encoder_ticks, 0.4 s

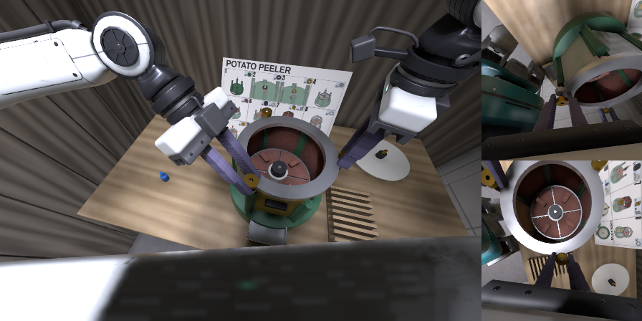R joints 94 63 -71 128 -74 106 -167, 332 -246 238, 0 1 -100, 82 -57 -1, 28. L joints 92 36 -84 119 122 -65 136, 282 -27 239, -33 -55 -76, 85 -52 1, 28. Torso joints 327. Base. Head -3 56. Camera 140 -3 524, 56 -3 -83, -5 -100 0
3117,2759,1235,3506,1205,3251,148,28,3098,2460,1096,3397,3433,1310,3600,28,327,0,0,2048,2014,2685

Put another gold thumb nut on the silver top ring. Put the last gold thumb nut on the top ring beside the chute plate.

3114,2760,1233,3506,1200,3250,146,26,3102,2454,1095,3394,3432,1307,3606,40,327,0,0,2048,2015,2685
